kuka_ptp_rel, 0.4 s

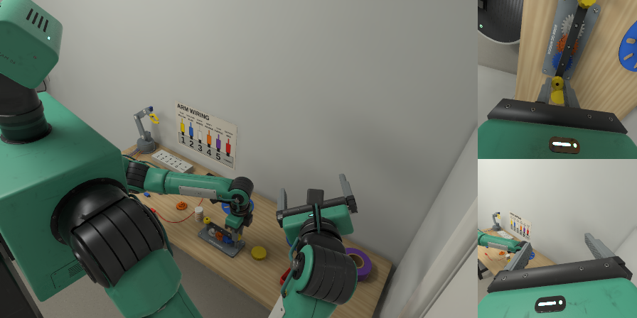R joints 7 32 53 137 -83 82 -39, 411 -401 554, 80 59 -7, 56 -71 42, 110. L joints 42 -4 -63 74 -145 97 166, 530 -115 81, -1 0 -100, 97 25 -1, 25. Torso joints 790. Base. Camera -59 -610 970, 61 53 -59, 68 -73 5

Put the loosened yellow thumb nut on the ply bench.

L: PTP_REL {A1 0.93, A2 1.44, A3 -0.78, A4 2.43, A5 1.81, A6 1.13, A7 -4.75}
L: GRIP(12.1)
